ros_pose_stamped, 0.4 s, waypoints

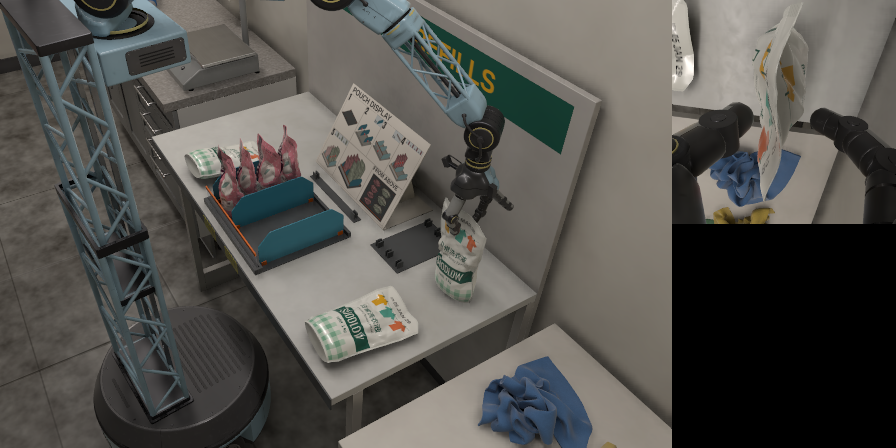R 629 -633 243, -1 1 -100, 100 1 -1, 47, tips 0 -38 176, 30 124 158, 0 33 178, -30 124 158. Camera -360 -1431 1301, 44 61 -66, 81 -59 0
pose: {position: {x: 0.6288, y: -0.6327, z: 0.2425}, orientation: {x: -0.703, y: -0.711, z: -0.001, w: 0.005}}
gripper: {position: 0.0470}
thumb: {thumb_x: 0.0000, thumb_y: -0.0377, thumb_z: 0.1760}
index: {index_x: 0.0303, index_y: 0.1241, index_z: 0.1576}
middle: {middle_x: 0.0000, middle_y: 0.0326, middle_z: 0.1779}
ring: {ring_x: -0.0303, ring_y: 0.1241, ring_z: 0.1576}

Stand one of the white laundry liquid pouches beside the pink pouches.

pose: {position: {x: 0.6291, y: -0.6338, z: 0.2129}, orientation: {x: -0.703, y: -0.711, z: 0.000, w: 0.000}}
gripper: {position: 0.0465}
thumb: {thumb_x: 0.0000, thumb_y: -0.0363, thumb_z: 0.1761}
index: {index_x: 0.0303, index_y: 0.1254, index_z: 0.1569}
middle: {middle_x: 0.0000, middle_y: 0.0330, middle_z: 0.1783}
ring: {ring_x: -0.0303, ring_y: 0.1252, ring_z: 0.1573}
